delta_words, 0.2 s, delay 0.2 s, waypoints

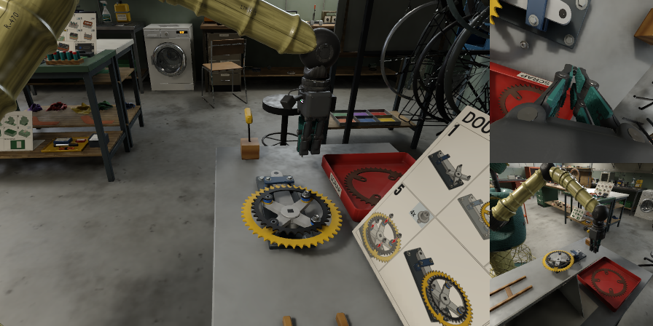R 161 346 712, 0 100 0, -15 0 99, 8. Base. Camera 1312, 0 48 87, 100 0 0

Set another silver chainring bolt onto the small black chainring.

R left 31 up 29 near 41 ccw 42 close 1 B500500500
